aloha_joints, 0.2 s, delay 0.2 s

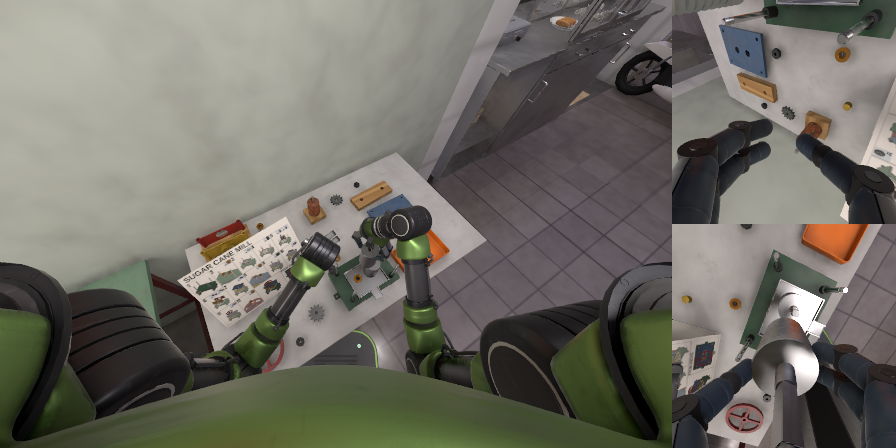R joints -10 -8 133 30 -97 142, 396 -110 344, -2 0 -100, -50 -87 1, 48, tips 0 -33 145, 12 32 146, -12 33 146. L joints -38 -10 124 -25 -108 -21, 446 28 307, 65 -28 -70, -31 75 -58, 21, tips 0 20 145, 12 -19 146, -12 -19 146. Torso joints 775. Base. Head 0 60. Camera 100 0 1024, 50 0 -87, 0 -100 0
[-0.655, -0.168, 2.158, -0.434, -1.877, -0.361, 0.17, 0.000, 0.020, 0.145, 0.012, -0.019, 0.146, -0.012, -0.019, 0.146, -0.175, -0.132, 2.325, 0.520, -1.701, 2.473, 0.38, 0.000, -0.033, 0.145, 0.012, 0.032, 0.146, -0.012, 0.033, 0.146, 0.775, 0.000, 0.000, 0.000, -0.001, 1.046]

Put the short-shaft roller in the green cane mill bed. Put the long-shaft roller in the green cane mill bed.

[-0.428, -0.016, 2.016, -0.158, -1.952, 0.040, 0.17, 0.000, 0.020, 0.145, 0.012, -0.019, 0.146, -0.012, -0.019, 0.146, -0.247, -0.257, 2.138, 0.515, -1.420, 2.349, 0.26, 0.000, 0.001, 0.134, 0.012, 0.003, 0.137, -0.012, 0.004, 0.137, 0.775, 0.000, 0.000, 0.000, 0.000, 1.046]
